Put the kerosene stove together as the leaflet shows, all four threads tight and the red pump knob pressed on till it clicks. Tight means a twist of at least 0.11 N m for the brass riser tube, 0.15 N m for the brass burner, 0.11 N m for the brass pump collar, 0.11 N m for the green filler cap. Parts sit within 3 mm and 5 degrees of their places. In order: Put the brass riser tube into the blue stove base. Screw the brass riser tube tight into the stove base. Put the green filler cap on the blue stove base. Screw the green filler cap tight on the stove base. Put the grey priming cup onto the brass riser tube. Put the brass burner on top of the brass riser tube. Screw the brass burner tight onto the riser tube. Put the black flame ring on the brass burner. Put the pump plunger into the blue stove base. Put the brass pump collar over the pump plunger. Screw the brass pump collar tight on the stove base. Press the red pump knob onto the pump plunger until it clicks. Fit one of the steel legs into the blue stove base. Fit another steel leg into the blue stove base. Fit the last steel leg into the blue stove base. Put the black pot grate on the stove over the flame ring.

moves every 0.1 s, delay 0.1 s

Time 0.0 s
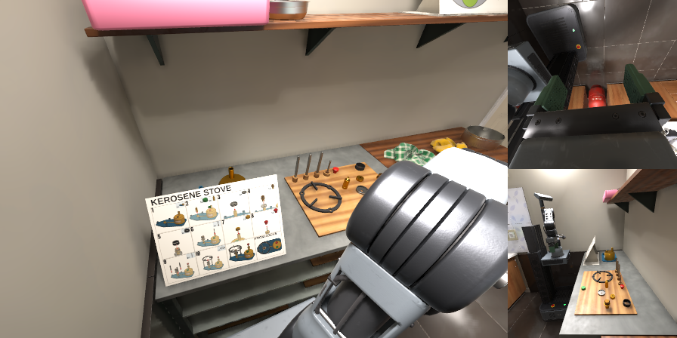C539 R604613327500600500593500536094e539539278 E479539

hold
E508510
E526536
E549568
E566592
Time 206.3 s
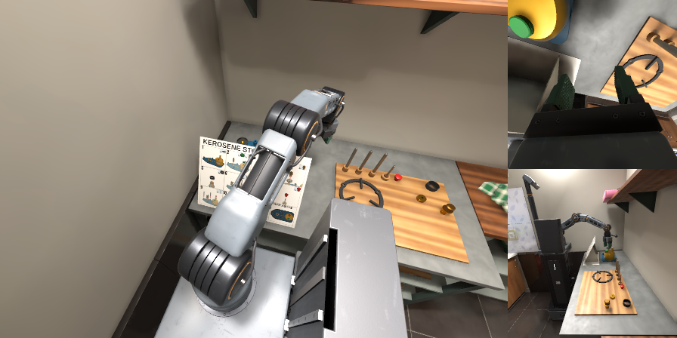C552 R564653405500600500597500526066e521575338 E425552

R499499500 B488500500
B478500501
B469500500
B461500501
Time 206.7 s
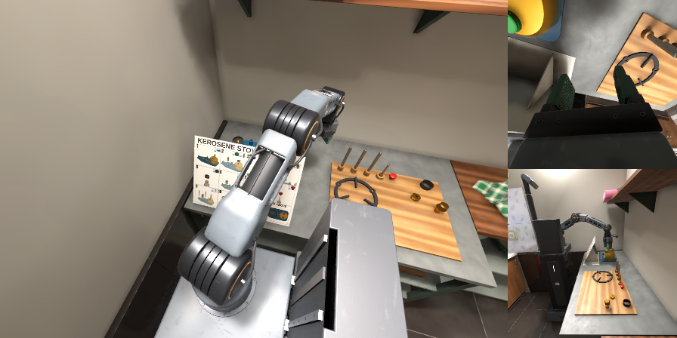C552 R565653404500600500597500526066e521575337 E425552

B454500501
B448500501
B442500501
B437500501
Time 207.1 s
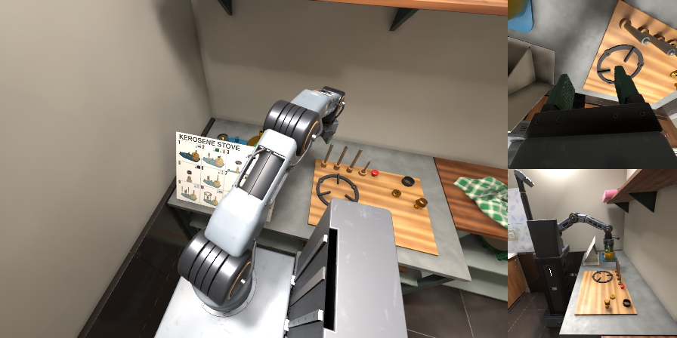C552 R565653404500600500597500526066e521575337 E425552

B433500501
B432500501
B432500501
B432500501
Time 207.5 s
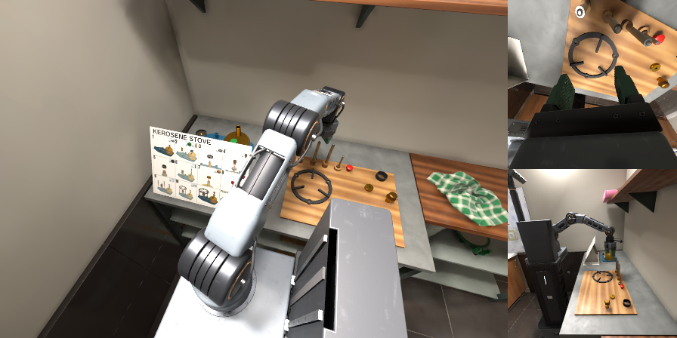C552 R565653404500600500597500526066e521575337 E425552

B433500501
B435500501
B440500501
B444500501
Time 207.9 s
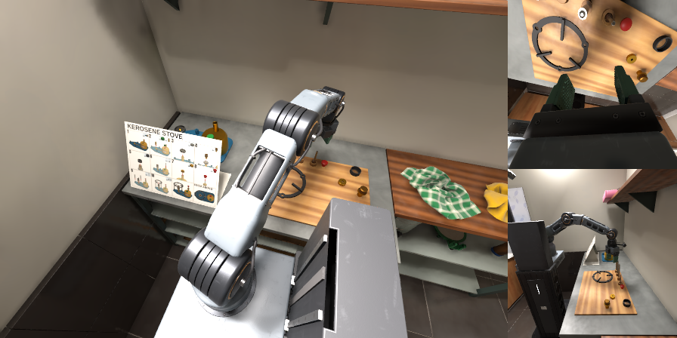C552 R565653404500600500597500526066e521575337 E425552

B451500501
B459500501
B466500500
B474500500
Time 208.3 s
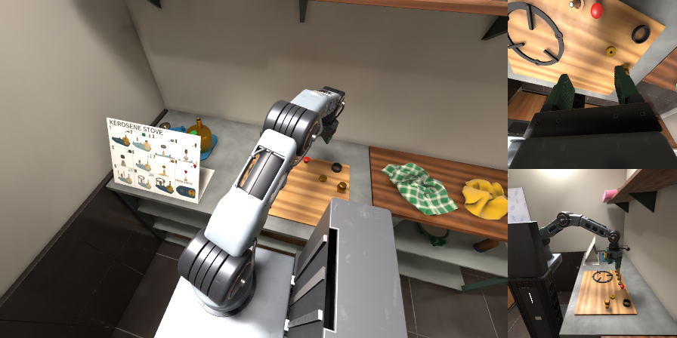C552 R565653404500600500597500526066e521575337 E425552

B483500500
B492500500
hold
hold
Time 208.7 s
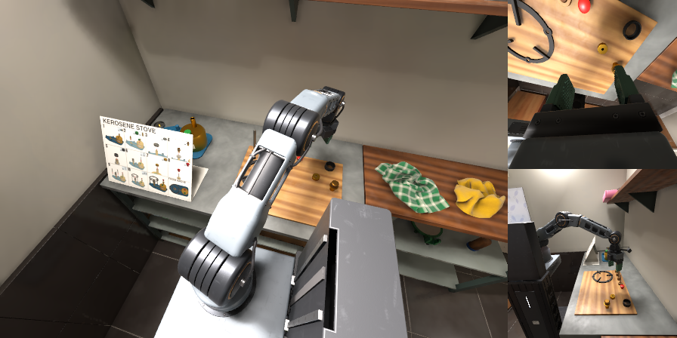C552 R565653404500600500597500526066e521575337 E425552

hold
hold
R506505494500503500500
R512511488500506500500
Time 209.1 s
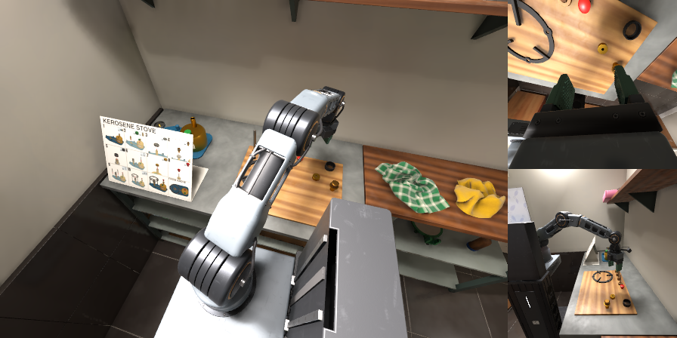C552 R566653404500600500597500524066e522575337 E425552

R518517482500508500500
R522520479500510500500
R524521477500511500500
R525523475500511500500
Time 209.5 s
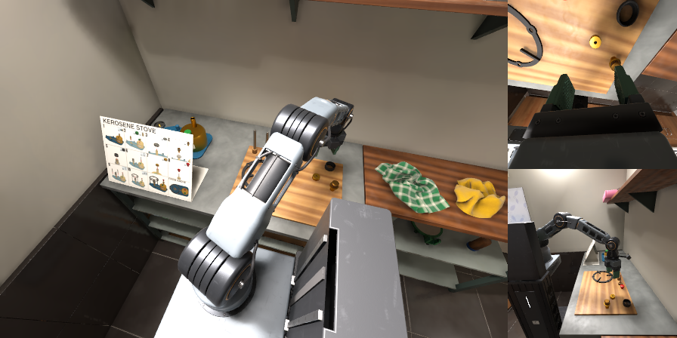C552 R575662395500600500600501510066e527577334 E425552

R525522476500511500500
R524521477500511499500
R522518480500509499500
R518515485500508500500
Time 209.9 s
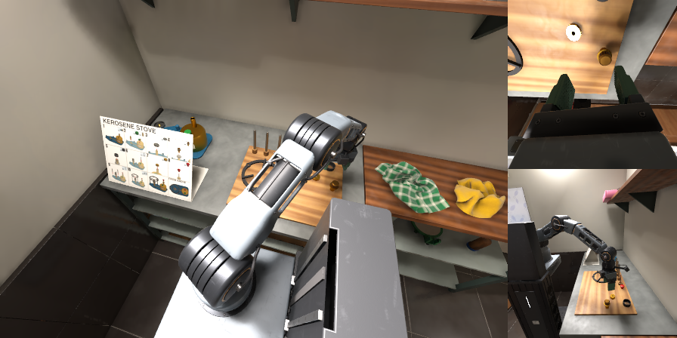C552 R585671385500600500600500494066e533581331 E425552

R514511489500506500500
R509508492500504500500
R504504496
hold
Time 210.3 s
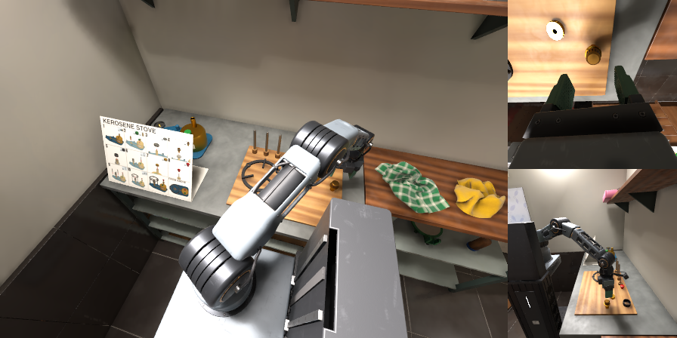C552 R590675381500600500599500487066e536583330 E425552

hold
hold
R500502500500501500500
R499505500500502500500
R499508500500503500500
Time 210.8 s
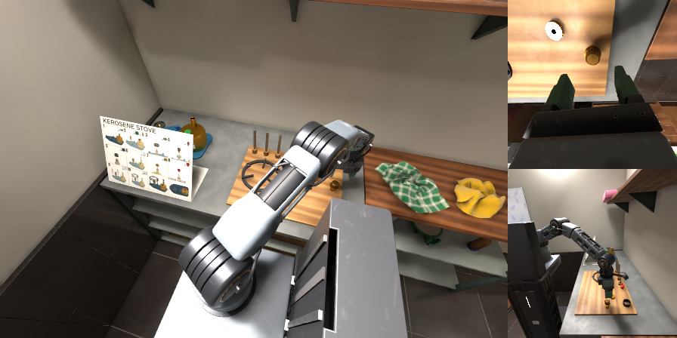C552 R590675381500600500599500487066e536584330 E425552

R500509499500504500500
R500509499500504500500
R500509499500504500500
R500508500500503500500
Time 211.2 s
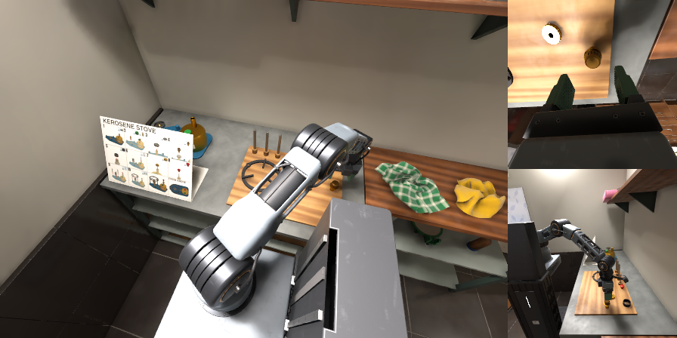C552 R589679381500600500598500481066e537586331 E425552

R500506500500503500500
R500504500
R500503501500501499500
hold
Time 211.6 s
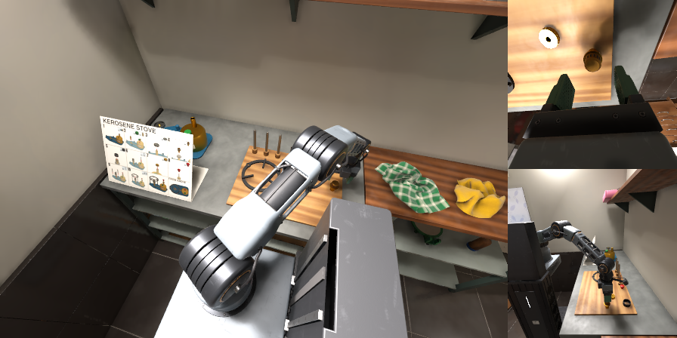C552 R589682381500600500597500477066e537588331 E425552

hold
hold
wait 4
R500501500500496500497
R500502500500491500500
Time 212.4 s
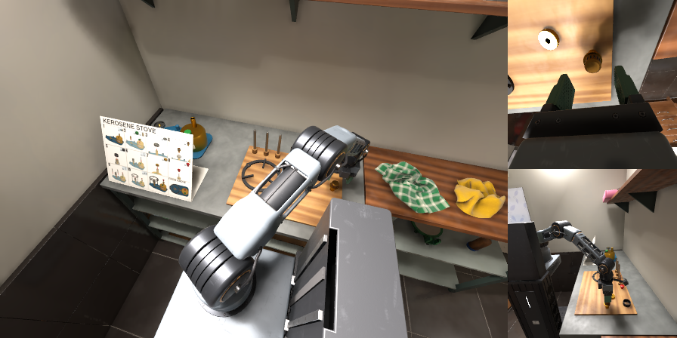C552 R589682381500600500598500478066e537588331 E425552

R500504500500487500500
R501505500500484500497
R501505500500483500500
R500505501500482500497
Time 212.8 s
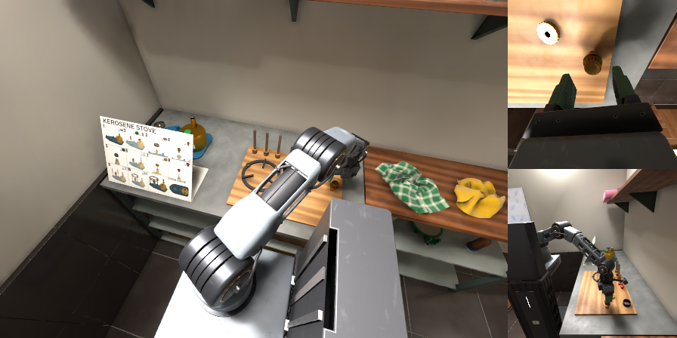C552 R590684381500600500600500499060e538589331 E425552

R500506501500482500500
R500506500500483500497
R500506499500483500500
R500505500500483500500
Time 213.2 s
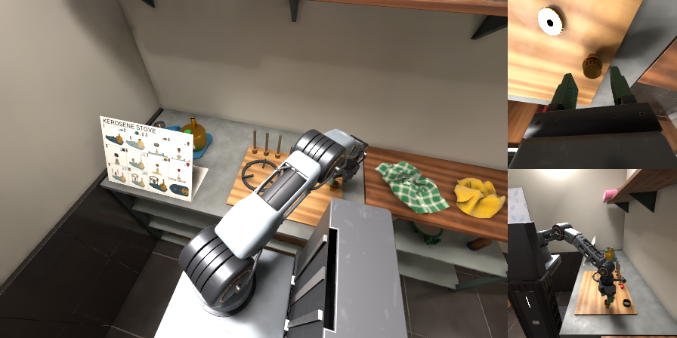C552 R590687381500600500597500526054e538591332 E425552

R500504501500485500500
R500503501500487500500
R500503500500490500500
R500502500500494500500
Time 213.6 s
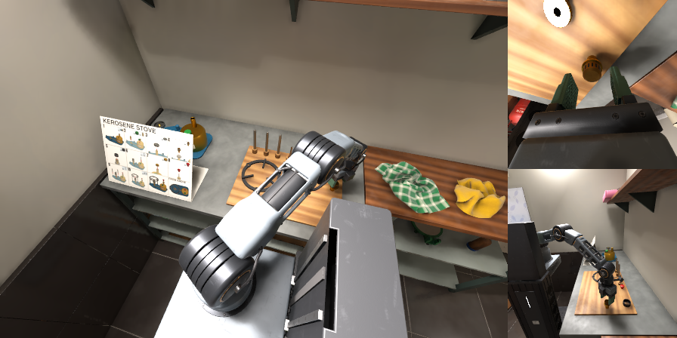C552 R590688382500600500589500546054e538593332 E425552

R500501500500497500500
hold
hold
R500501501500499500500
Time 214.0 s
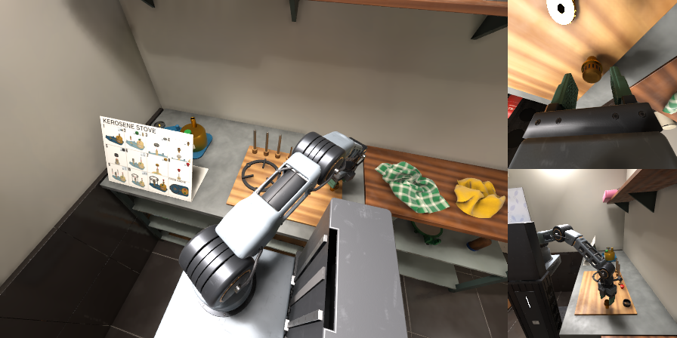C552 R590689382500600500587500550054e538593332 E425552

R500503501500498500500
R499506500500497500500
R499507500500496500500
R500507500500496500500
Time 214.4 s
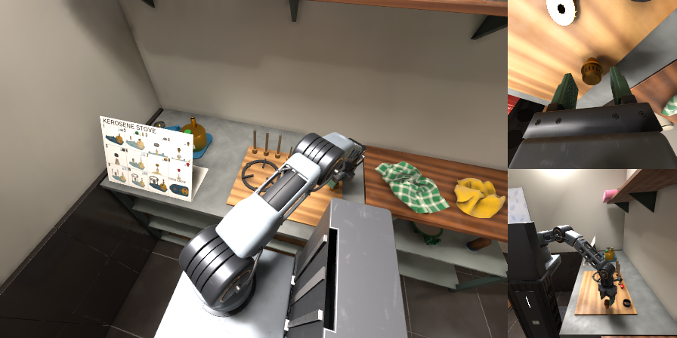C552 R589691382500600500585500553054e538595333 E425552

R501507500500496500500
R501506500500496500500
R500505500501497500500
R500503500501498500500
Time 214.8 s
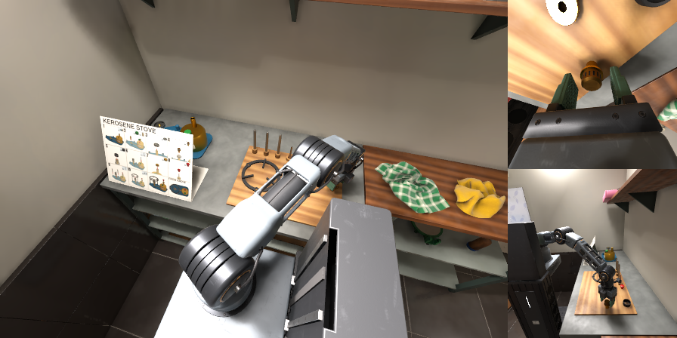C552 R590693382500600500581500558054e539597333 E425552

R500502499500498500500
hold
hold
hold
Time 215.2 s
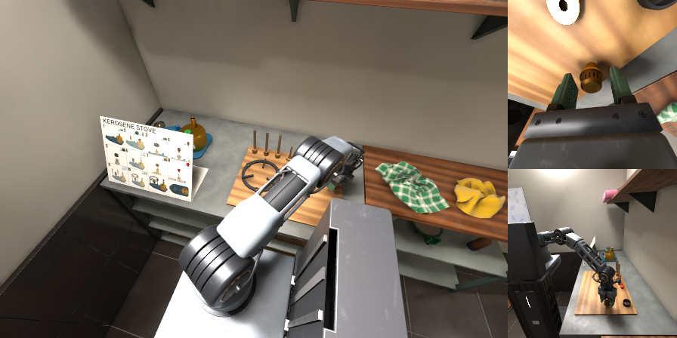C552 R590694382500600500580500560054e539597333 E425552

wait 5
R499501499
hold
R499501500
R500501500
R500501500
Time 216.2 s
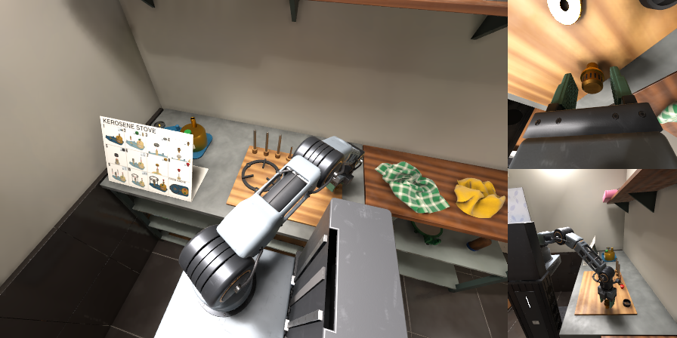C552 R589695381500600500580500560054e539597333 E425552

hold
hold
R500500500500500500495
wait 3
R500500500500500500495
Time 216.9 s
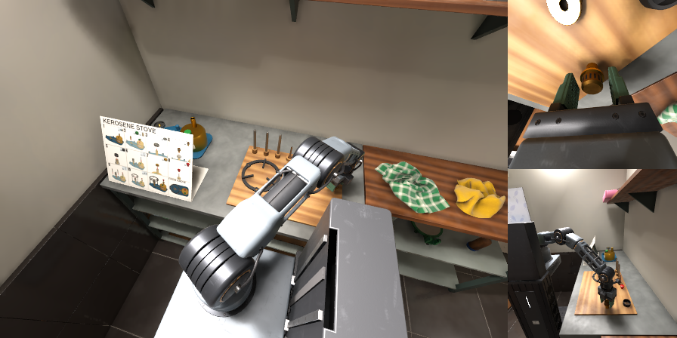C552 R590695381500600500580500560049e539597333 E425552

hold
R500500500500500500495
hold
R500500500500500500495
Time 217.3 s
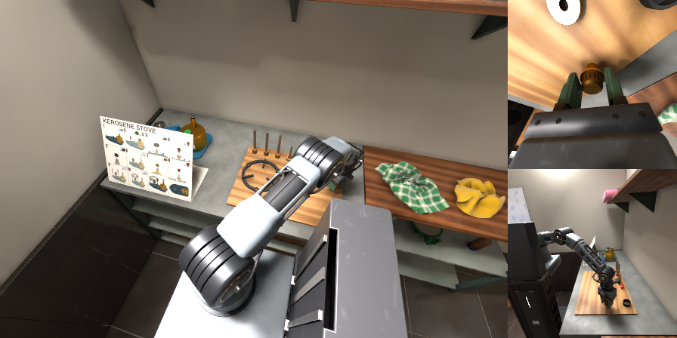C552 R590695382500600500580500560039e539597333 E425552

hold
R499500500500500500495
hold
R500499500500500500495
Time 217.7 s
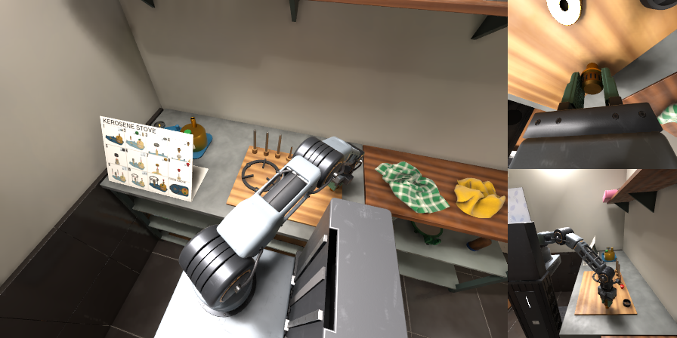C552 R589695382500600500580500560031e539597333 E425552

hold
hold
hold
R500500500
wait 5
R498487501
R496474503
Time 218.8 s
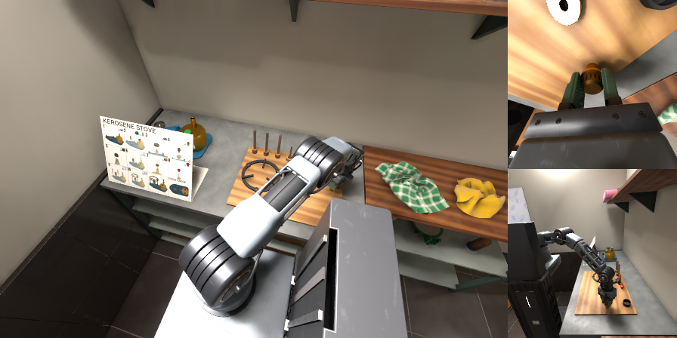C552 R589695381500600500580500560030e539596333 E425552

R491467505500499500500
R485466507500497500500
R480466510500494500500
R474469513499492500500
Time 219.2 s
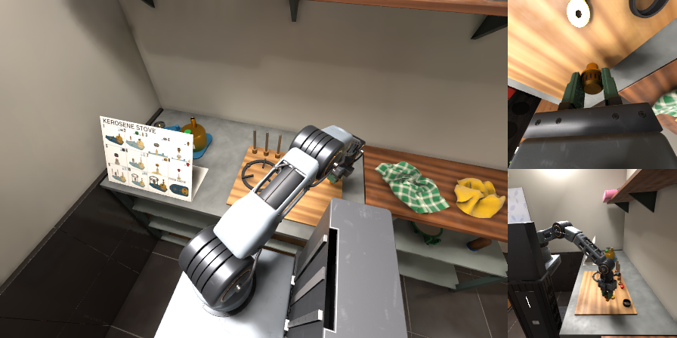C552 R584680384500600501578499562030e534583332 E425552

R470471516499492500500
R467472518500492501500
R466471518500492501500
R466471518500492500500
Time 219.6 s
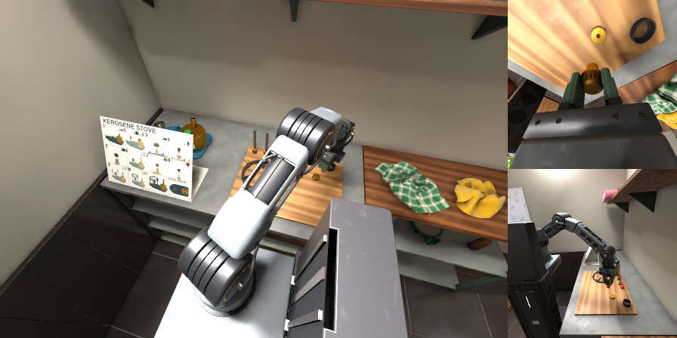C552 R571668391500600500570500572030e525573334 E425552

R466472518500492500500
R466474518500491500500
R465478518500490500500
R464482519500489501500
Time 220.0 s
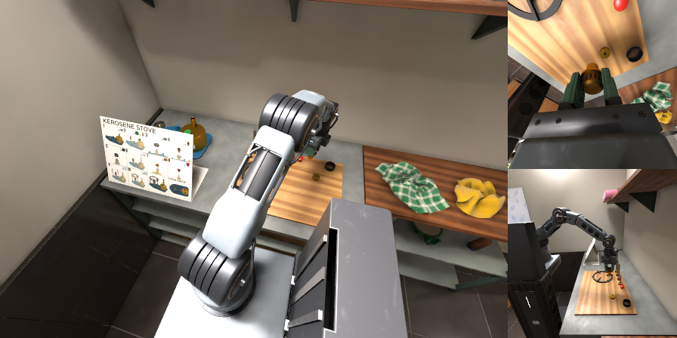C552 R556656399501600500560500580030e516567335 E425552

R463487521500488501500
R461491521500486500500
R458494522500485500500
R457495522500486500500
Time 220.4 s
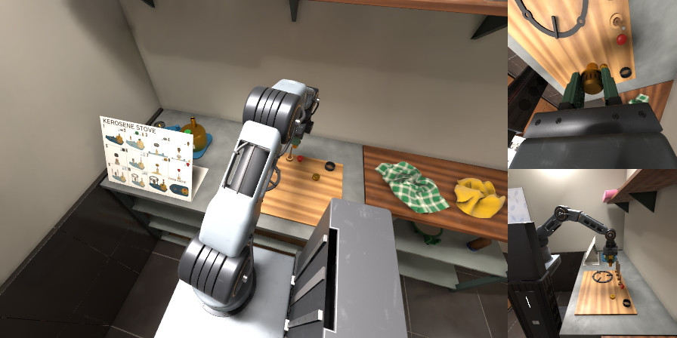C552 R539651408500600500543500591030e507566338 E425552

R459496522500486500500
R461496521500485500500
R462495520500485501500
R464495519501486501500
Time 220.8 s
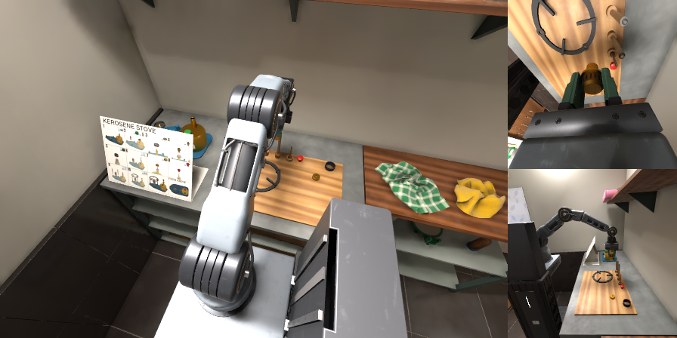C552 R521649418500600499521500598030e499568342 E425552

R467497517501488500500
R470498515500490500500
R476497512500492500500
R483496508500495500500
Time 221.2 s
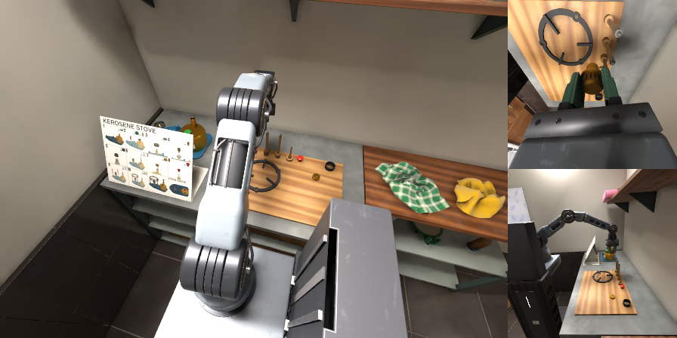C552 R507648425500600500504500600030e494571346 E425552

R491496504500497500500
R497499501
hold
hold
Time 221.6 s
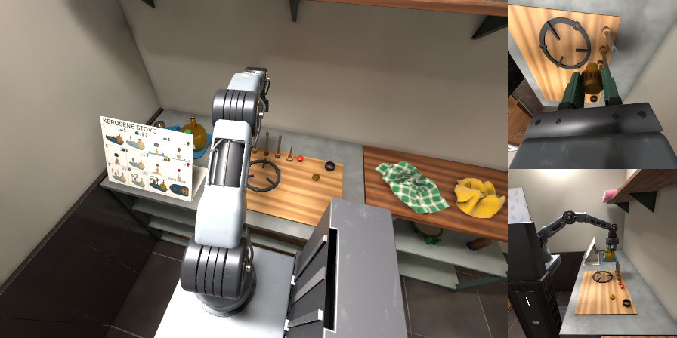C552 R504647427500600500500500600030e493572346 E425552

hold
B504500499
B508500497
B507500496
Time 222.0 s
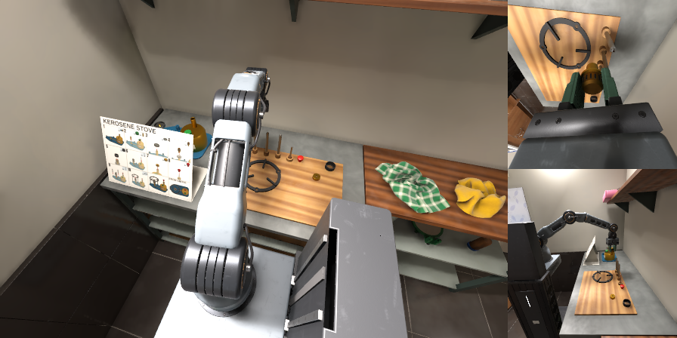C552 R504647427500600500500500600030e493572346 E425552

B505500498
B509500499
B518500500
B528500500
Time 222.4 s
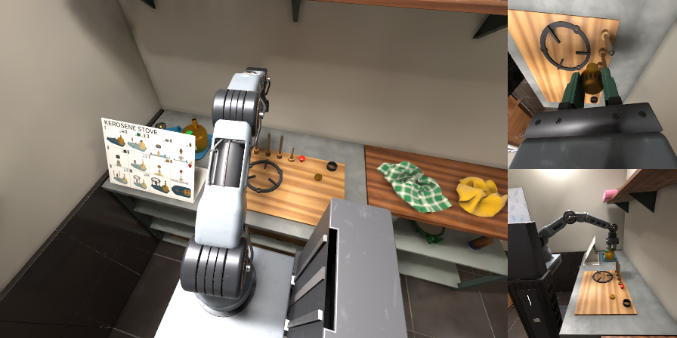C552 R504647427500600500500500600030e492572347 E425552

B535500501
B543500500
B550500500
B556500500
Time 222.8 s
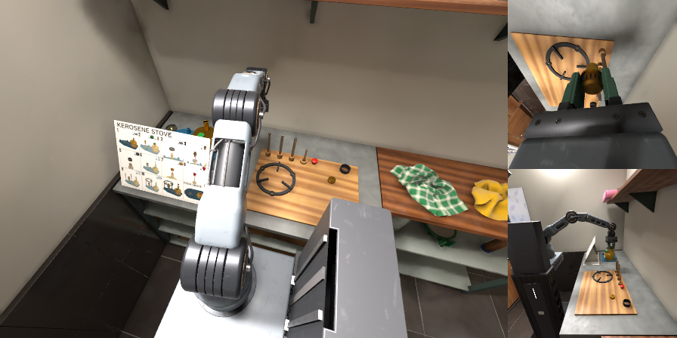C552 R504647427500600500500500600030e492572346 E425552

B560500500
B564500500
B568500500
B570500500
